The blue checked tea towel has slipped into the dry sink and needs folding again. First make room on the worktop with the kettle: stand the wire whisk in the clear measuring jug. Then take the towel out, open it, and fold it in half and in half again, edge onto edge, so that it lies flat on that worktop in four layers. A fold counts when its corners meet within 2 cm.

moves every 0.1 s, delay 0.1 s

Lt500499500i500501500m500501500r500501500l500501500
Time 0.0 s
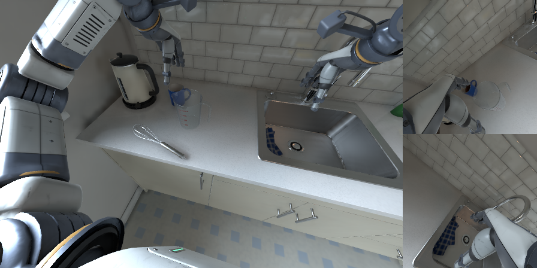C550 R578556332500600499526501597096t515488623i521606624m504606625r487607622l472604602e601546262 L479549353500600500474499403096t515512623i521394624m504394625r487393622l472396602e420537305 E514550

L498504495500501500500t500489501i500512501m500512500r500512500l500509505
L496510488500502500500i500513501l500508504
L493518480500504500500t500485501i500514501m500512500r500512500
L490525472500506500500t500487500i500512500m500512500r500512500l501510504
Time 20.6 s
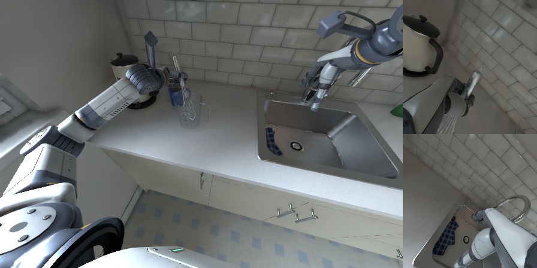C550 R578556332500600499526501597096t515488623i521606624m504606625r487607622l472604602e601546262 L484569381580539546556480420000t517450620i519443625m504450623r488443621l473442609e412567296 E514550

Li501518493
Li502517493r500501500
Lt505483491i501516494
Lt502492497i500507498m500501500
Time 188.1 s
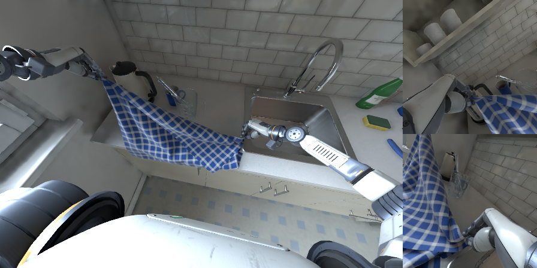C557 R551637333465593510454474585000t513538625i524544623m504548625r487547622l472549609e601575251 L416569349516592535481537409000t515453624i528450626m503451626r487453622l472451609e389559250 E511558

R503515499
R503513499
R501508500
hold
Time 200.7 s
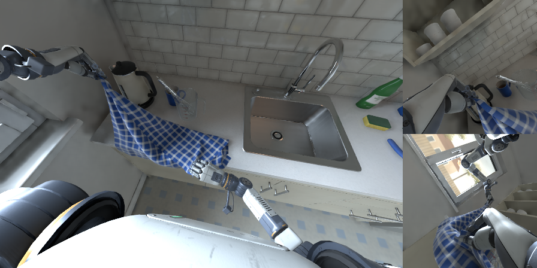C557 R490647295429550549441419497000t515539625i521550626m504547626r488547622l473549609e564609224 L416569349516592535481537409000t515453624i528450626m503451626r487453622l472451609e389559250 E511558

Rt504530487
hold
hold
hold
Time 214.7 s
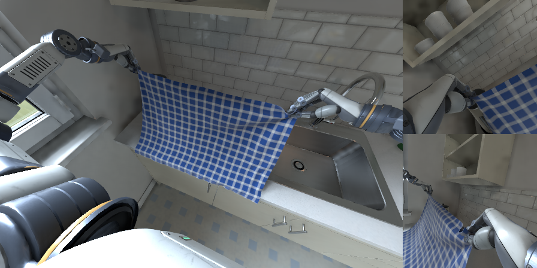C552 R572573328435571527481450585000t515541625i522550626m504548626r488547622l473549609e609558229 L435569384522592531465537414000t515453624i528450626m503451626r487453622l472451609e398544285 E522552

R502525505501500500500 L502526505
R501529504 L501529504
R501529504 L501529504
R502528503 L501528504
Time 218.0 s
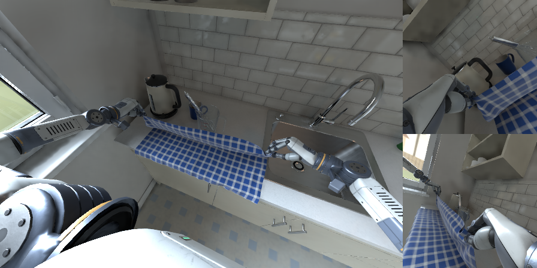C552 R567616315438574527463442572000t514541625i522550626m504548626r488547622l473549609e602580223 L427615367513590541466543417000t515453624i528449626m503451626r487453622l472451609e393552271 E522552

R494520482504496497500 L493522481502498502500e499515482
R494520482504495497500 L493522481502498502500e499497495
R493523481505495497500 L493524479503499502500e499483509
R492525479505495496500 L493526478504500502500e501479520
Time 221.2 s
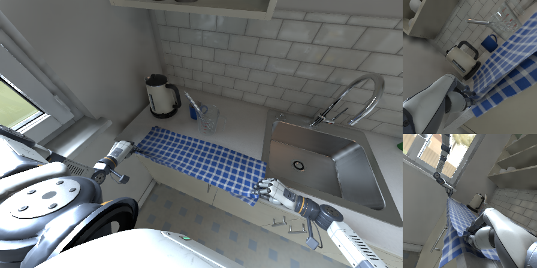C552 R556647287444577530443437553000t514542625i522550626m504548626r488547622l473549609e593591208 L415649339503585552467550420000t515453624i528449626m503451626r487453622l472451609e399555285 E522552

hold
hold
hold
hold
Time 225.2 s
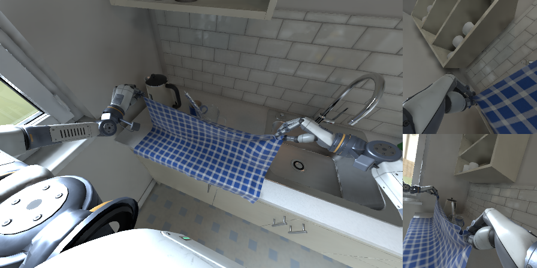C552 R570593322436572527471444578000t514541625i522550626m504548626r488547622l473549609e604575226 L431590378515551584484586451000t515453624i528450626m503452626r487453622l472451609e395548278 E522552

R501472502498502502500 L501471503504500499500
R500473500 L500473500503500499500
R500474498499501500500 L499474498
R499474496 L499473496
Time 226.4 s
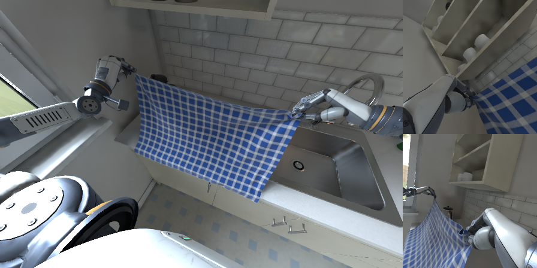C552 R570570322434571527475446580000t514541625i522550626m504548626r488547622l473549609e608563227 L432567379516547587485588455000t515453624i528450626m503452626r487453622l472451609e392544269 E522552

R501513504 L502513504
R500504501 L500504501
hold
L500500500
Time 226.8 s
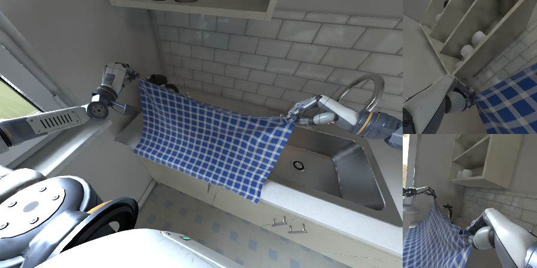C552 R571575324434571527474446580000t514541625i522550626m504548626r488547622l473549609e607566228 L432571381516547587485588455000t515453624i528450626m503452626r487453622l472451609e393545273 E522552

hold
hold
hold
hold
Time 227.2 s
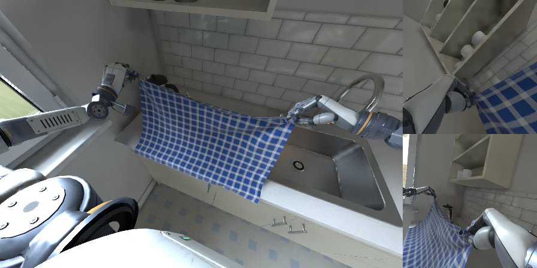C552 R571575324434571527474446580000t514541625i522550626m504548626r488547622l473549609e607566228 L432571381516547587485588455000t515453624i528450626m503452626r487453622l472451609e393545273 E522552

hold
hold
hold
hold
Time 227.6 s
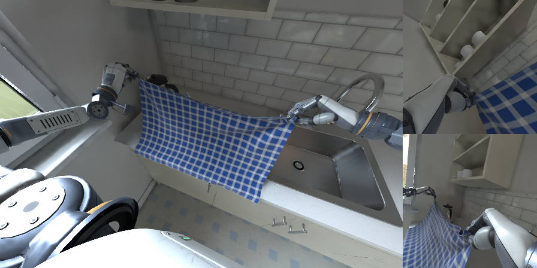C552 R571575324435571527474446580000t514541625i522550626m504548626r488547622l473549609e607566228 L432571381516547587485588455000t515453624i528450626m503452626r487453622l472451609e393545273 E522552

hold
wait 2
R501501500 L500502500
R501510502 L501511502
R501520504501499499500 L502521503498500500500
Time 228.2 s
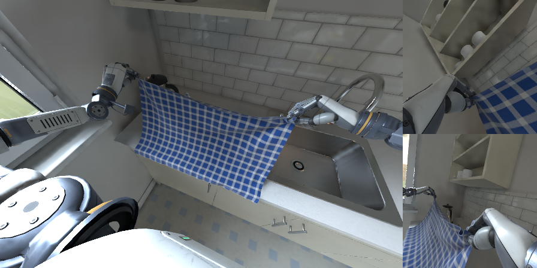C552 R571575324435571527474446580000t514541625i522550626m504548626r488547622l473549609e607566228 L432572381516547587485588455000t515453624i528450626m503452626r487453622l472451609e393545273 E522552

R502528505 L502530504497500501500
R502534504502499499500 L501536503497500502500
R500536499503498498500 L500537499496500502500
R498535494503497497500e495513497 L498537494494500502500
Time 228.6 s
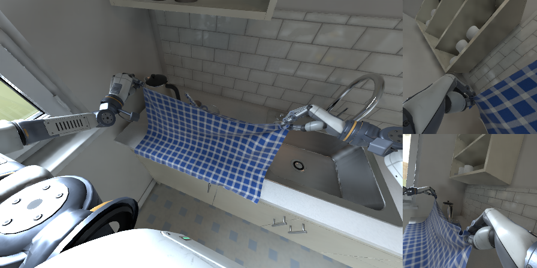C552 R572587326435571527473445579000t514541625i522550626m504548626r488547622l473549609e605572230 L433584382516550585484587453000t515453624i528450626m503452626r487453622l472451609e395547279 E522552

R496532489503497497500e497510492 L495534487494500503500
R493530484503497497500e497510488 L493532482493500503500
R492528480504496497500e497509484 L492530479492500503500
R492526478504496497500 L491528478493501503500
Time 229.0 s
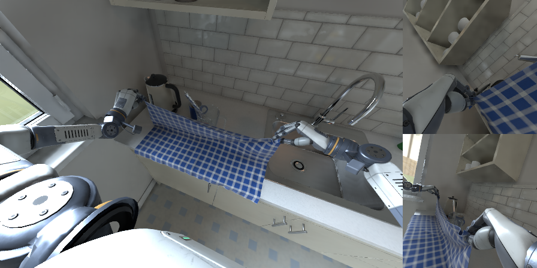C552 R570602321437573527466443575000t514541625i522550626m504548626r488547622l473549609e603577227 L431600376514558580481581445000t515453624i528450626m503452626r487453622l472451609e396548280 E522552

R491526477504496497500 L490527477492501504500
R491525478504496497500 L490526477492501504500
R492522481503496497500 L492524480493500503500
R493518484503496497500 L493521483493500503500
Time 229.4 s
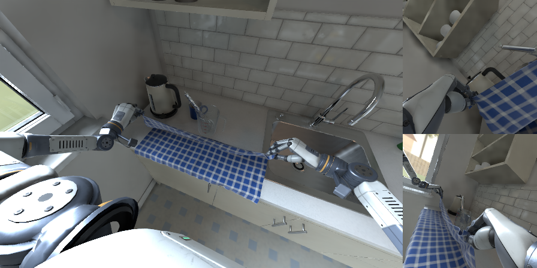C552 R566613312439574528459440569000t514541625i522550626m504548626r488547622l473549609e601581219 L427612366511567573476573436000t515453624i528450626m503451626r487453622l472451609e395547278 E522552

R493517485503497497500 L494519485494501503500
R494518484503497498500 L494518484494501503500
R494518484503496498500 L494518484493500503500
R494518485503496497500 L494518485493500503500
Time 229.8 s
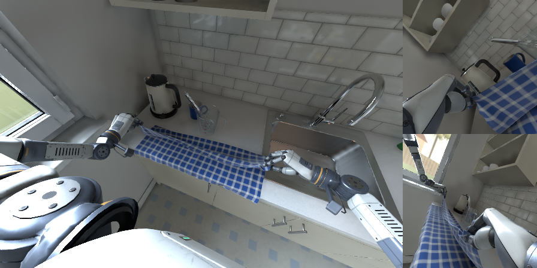C552 R563621305441575529453439564000t514542625i522550626m504548626r488547622l473549609e600584215 L424621359509574566473566430000t515453624i528450626m503451626r487453622l472451609e394547277 E522552

R494516486503497497500 L494516486494500503500
R494513488502497498500 L495514488495501502500
R497508493501498499500 L497508493
L499503498
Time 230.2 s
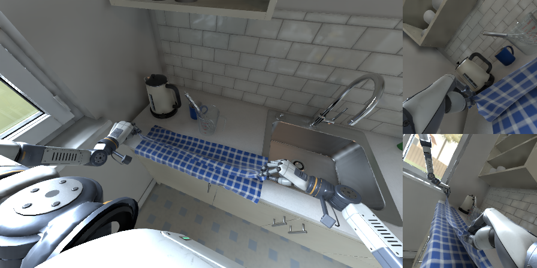C552 R560629299442576529448438559000t514542625i522550626m504548626r488547622l473549609e598586211 L421628352506580559470558424000t515453624i528450626m503451626r487453622l472451609e394546276 E522552

R500500500
hold
hold
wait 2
L501499501
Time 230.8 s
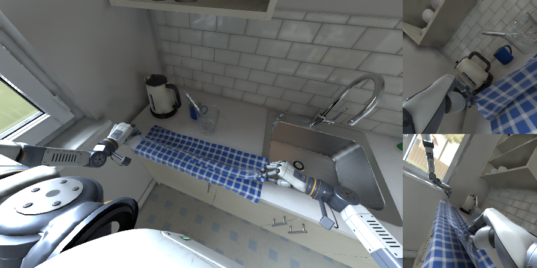C552 R560629298442576529447438558000t514542625i522550626m504548626r488547622l473549609e598586211 L421629351506581559469558424000t515453624i528450626m503451626r487453622l472451609e394547276 E522552

R501496502500501500500e503496501 L503493507
R503493506e504495503 L505486513501500500500
R504490508499501501500 L506480517503499499500
R504489509499502501500 L507478520503499499500
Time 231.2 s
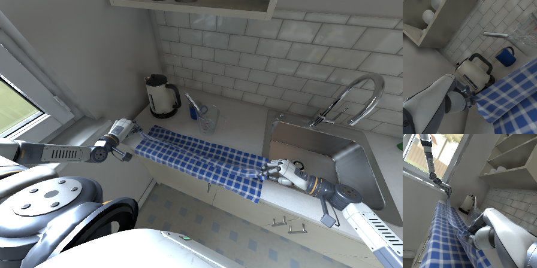C552 R561626300442576529449438559000t514542625i522550626m504548626r488547622l473549609e599585212 L423623357506579560470559425000t515453624i528450626m503451626r487453622l472451609e394546275 E522552

R504488510499502501500 L508477521503500499500
R504488510499501501500 L508476521503500499500
R504488511499501501500 L508478522503500499500
R505487512499502501500 L509479523503500499500
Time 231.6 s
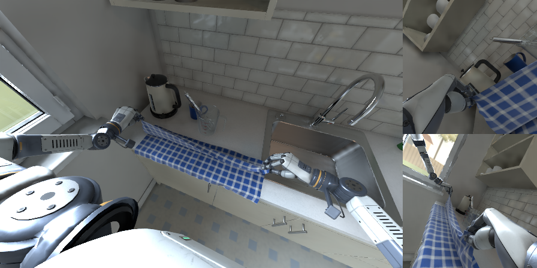C552 R563621305441576529451438561000t514542625i522550626m504548626r488547622l473549609e600584215 L426613366507577564471563428000t515453624i528450626m503451626r487453622l472451609e394545276 E522552

R506486513499502501500 L510483525502500499500
R506487513499501501500 L511487525502500499500
R503493508 L506498514500500500500
R500500502 L500508501498500501500
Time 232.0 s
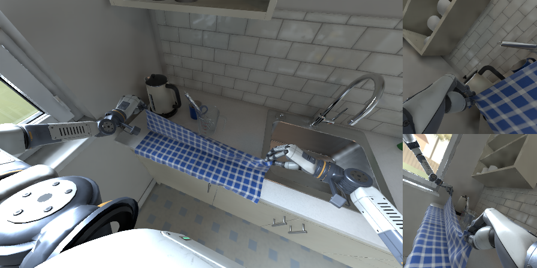C552 R565616309441575529453438563000t514542625i522550626m504548626r488547622l473549609e600583218 L430608375508575565472565429000t515453624i528450626m503451626r487453622l472451609e395547279 E522552

R498506495501499499500 L495516489497500502500
R497510490502498498500 L492520482496500502500
R496512489 L492520480496500502500
R496512489502499499500 L493518482496500501500
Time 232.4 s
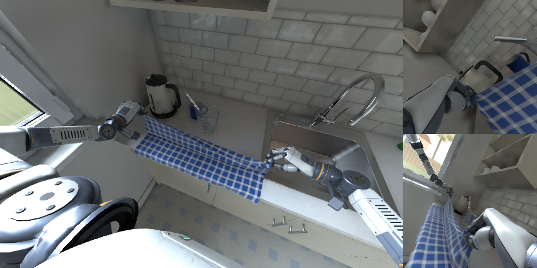C552 R564619307441576529451438561000t514542625i522550626m504548626r488547622l473549609e600583217 L428615370506579561470560426000t515453624i528450626m503451626r487453622l472451609e395547279 E522552

R496512489 L493517484497500501500
R495513489501499499500 L493517484497500502500
R495513489501499499500e499501494 L493517484497501502500
R495512489501499499500e500500494 L494517484497501501500
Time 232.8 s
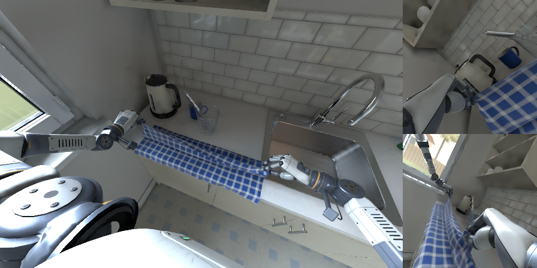C552 R562625302442576530449438559000t514542625i522550626m504548626r488547622l473549609e599585214 L425623362504582558469556423000t515453624i528450626m503451626r487453622l472451609e395547278 E522552

R496512490 L494515485497500501500
R497510492500499499500 L495513488497500501500
R498506495 L497508493
hold
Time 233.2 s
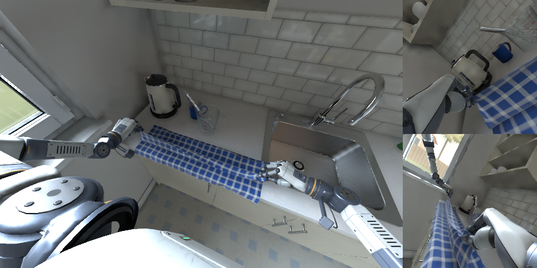C552 R560629298443576530447438558000t514542625i522550626m504548626r488547622l473549609e598585211 L422629356503584554468552421000t515453624i528450626m503451626r487453622l472451609e395547278 E522552

hold
hold
hold
hold
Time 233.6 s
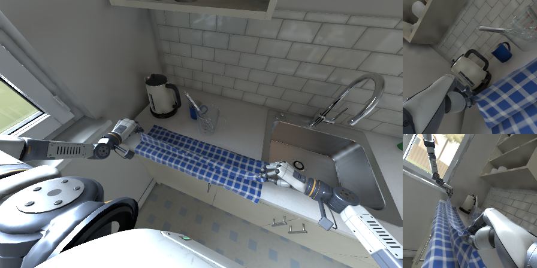C552 R560630298443576530447438558000t514542625i522550626m504548626r488547622l473549609e598586211 L422629356503584554467552421000t515453624i528450626m503451626r487453622l472451609e395547278 E522552

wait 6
R503493506499501501500 L502492505502500499500
R506485513498502502500 L505484511505499498500
R508478519497503503500 L507478516507499497500
R509475523496503503500 L508474519508500496500
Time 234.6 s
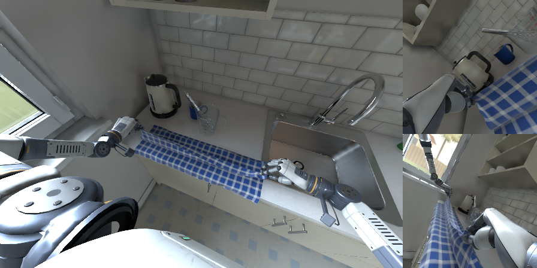C552 R561626301442576529449438560000t514542625i522550626m504548626r488547622l473549609e599585213 L423626359504582557469555423000t515453624i528450626m503451626r487453622l472451609e395547278 E522552

R510473524496504503500 L508473520508500496500
R510473524496504503500 L508473521508499496500
R511474524496504504500 L509473521507499496500
R511475525496505504500e504491519 L509474521507499496500
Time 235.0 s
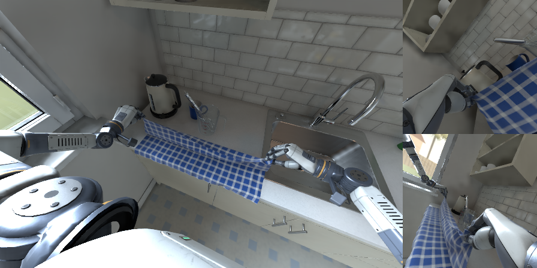C552 R566613312439574528457439567000t514542625i522550626m504548626r488547622l473549609e601582222 L427613369509573568474567431000t515453624i528450626m503451626r487453622l472451609e395547278 E522552

R510476526495505504500 L509475522508499496500
R511476527495505504500 L509475523508499496500
R511477527495506504500 L510477524507500496500
R511479527495506504500 L510478523507500497500
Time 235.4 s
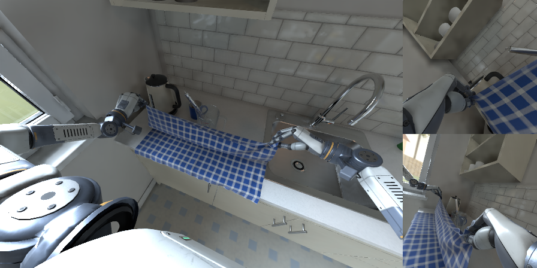C552 R570604322437572527465442573000t514542625i522550626m504548626r488547622l473549609e602579229 L431603378512566574478575437000t515453624i528450626m503451626r487453622l472451609e396548281 E522552

R510483523495505504500 L508482520506499497500
R507488517496504503500 L506487515504499498500
R504493510 L503492508
L501497502
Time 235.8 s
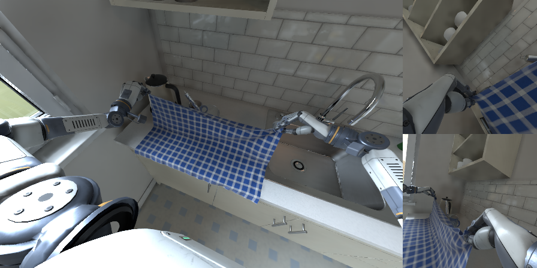C552 R574596332434570527474445579000t514541625i522550626m504548626r488547622l473549609e601576237 L435595387514559580482581444000t515453624i528450626m503451626r487453622l472451609e398550285 E522552

hold
hold
hold
hold
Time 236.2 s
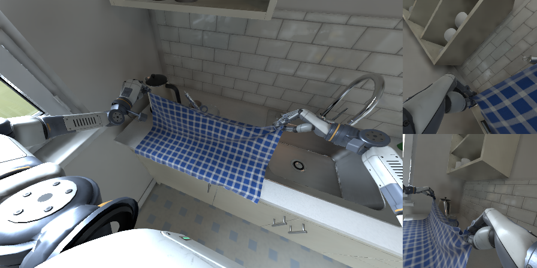C552 R575596333434570527474445580000t514541625i522550626m504548626r488547622l473549609e601576238 L435594387514559580482581444000t515453624i528450626m503451626r487453622l472451609e398550285 E522552

hold
L500501499
hold
hold
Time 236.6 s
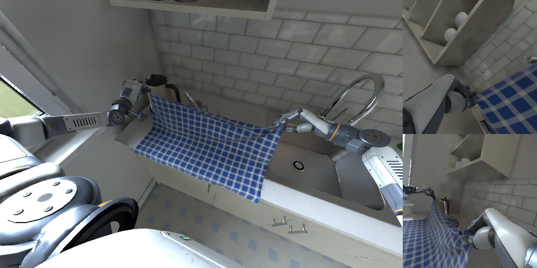C552 R575596333434570527474445580000t514541625i522550626m504548626r488547622l473549609e601576238 L435594387514558580482581444000t515453624i528450626m503451626r487453622l472451609e398550285 E522552

hold
R497507493501499499500 L497508493498500501500
R494514485502498498500 L494516485496501502500
R492520479503497497500 L492522480494501503500
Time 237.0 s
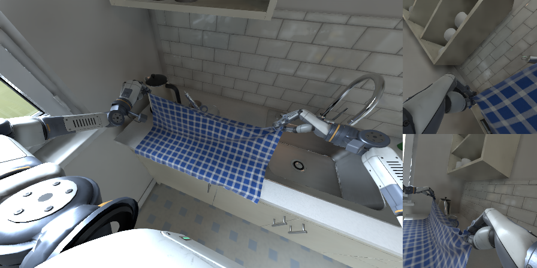C552 R574598331435571527473445579000t514541625i522550626m504548626r488547622l473549609e601577235 L434597385513560579481579442000t515453624i528450626m503451626r487453622l472451609e397549284 E522552

R490523476504496497500 L491524478493501503500
R490524476504496497500 L491526477493501503500
R490525476504495497500 L490527477493501503500
R490525476504495496500 L490527477493501503500
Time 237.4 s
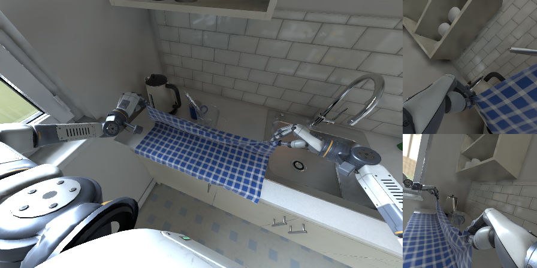C552 R570607322437572528467442575000t514542625i522550626m504548626r488547622l473549609e601581228 L431606376512567573477573436000t515453624i528450626m503451626r487453622l472451609e396548281 E522552

R490524477505495496500 L491526477493501503500
R491523479504496497500e498505485 L491524479493501503500
R492522480503496497500 L492523481494500503500
R493522481504496497500 L492523481495500503500
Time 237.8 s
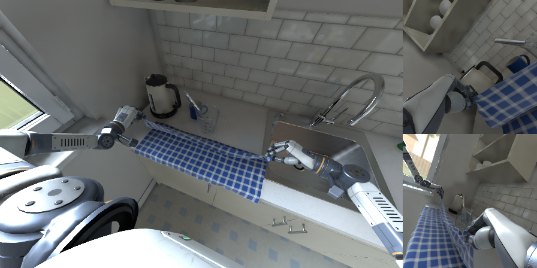C552 R566618312439574528458440568000t514542625i522550626m504548626r488547622l473549609e599584221 L426618366509575565473565429000t515453624i528450626m503451626r487453622l472451609e395547279 E522552

R492522482504496497500 L493522482495501503500
R492522481503496497500 L493523482495501503500
R492523481503496497500 L492523482495500502500
R493523482504496497500 L492523481495500502500
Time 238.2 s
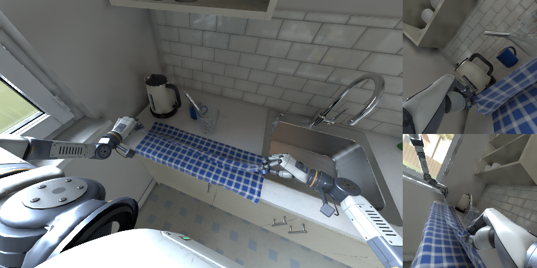C552 R562629303441576529451438561000t514542625i522550626m504548626r488547622l473549609e597588214 L422629357506581559469558424000t515453624i528449626m503451626r487453622l472451609e395548279 E522552

R493523482504496497500 L493522482495501502500
R493521483504496497500 L493521483496501502500
R494516486503497497500e497502495 L495517486497500502500
R497509492e500500497 L497510492
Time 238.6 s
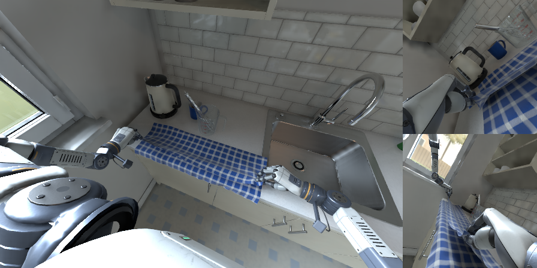C552 R559638295443577530444437554000t514542625i522550626m504548626r488547622l473549609e594590211 L419639349504584554467552421000t515453624i528449626m503451626r487453622l472451609e396550281 E522552

hold
R500501499
hold
hold
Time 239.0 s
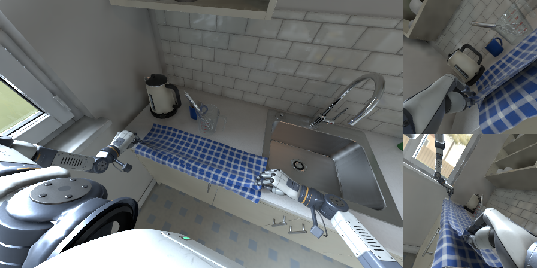C552 R558640294444577530443438554000t514542625i522550626m504548626r488547622l473549609e594590211 L419640347503585553467551420000t515453624i528449626m503451626r487453622l472451609e396551281 E522552

hold
hold
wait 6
R499499497 L499503498
R498498493 L497506496
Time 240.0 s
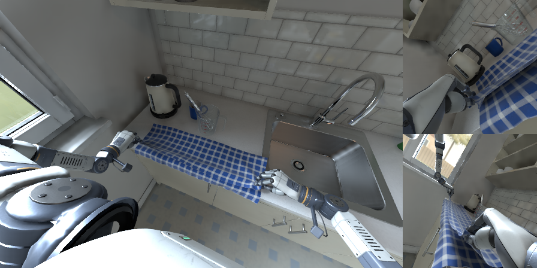C552 R558640294444577530443438554000t514542625i522550626m504548626r488547622l473549609e594590211 L419640347503585553467551420000t515453624i528449626m503451626r487453622l472451609e396550281 E522552

R497497491 L497508495
R498497492 L498507496
R499498496 L499504498
hold
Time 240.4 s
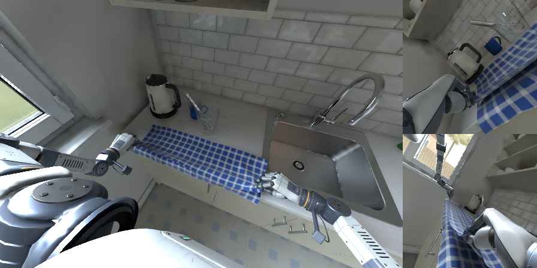C552 R557639290444577530443438554000t514542625i522550626m504548626r488547622l473549609e595589207 L418643346503585553467551420000t515453624i528449626m503451626r487453622l472451609e397552282 E522552

hold
hold
hold
hold
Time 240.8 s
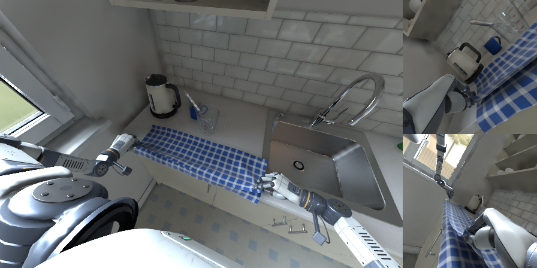C552 R557639290444577530443438554000t514542625i522550626m504548626r488547622l473549609e595589207 L418643346503585553467551420000t515453624i528449626m503451626r487453622l472451609e397552282 E522552

hold
hold
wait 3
R500501499 L499500500
R500504498 L499502498
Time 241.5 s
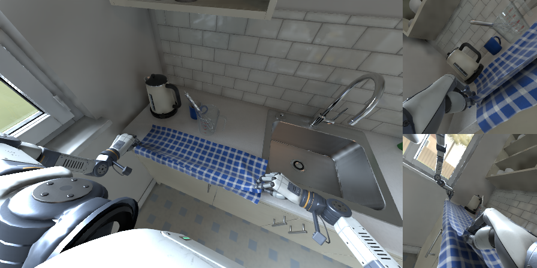C552 R557639290444577530443438554000t514542625i522550626m504548626r488547622l473549609e595589207 L418643346503585553467551420000t515453624i528449626m503451626r487453622l472451609e397552282 E522552

R500508497 L498505496
R499510497 L498507495
R499510497 L497506496
R499510497 L497506496
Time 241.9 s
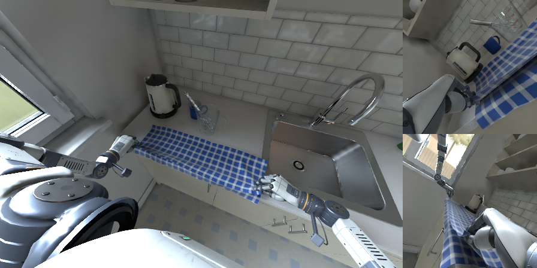C552 R557642289444577530443438554000t514542625i522550626m504548626r488547622l473549609e594590207 L417645344503585553467551420000t515453624i528449626m503451626r487453622l472451609e397554283 E522552

R499510497 L498506495
R499509497 L498506495
R500509497 L498505496
R500506498 L499504498
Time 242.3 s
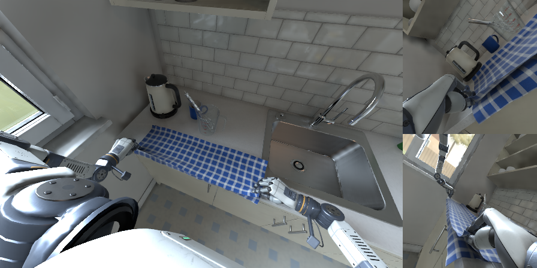C552 R556646288444577530443438554000t514542625i522550626m504548626r488547622l473549609e592592207 L416647342503585553467551420000t515453624i528449626m503451626r487453622l472451609e398555283 E522552

hold
R500500500
hold
hold
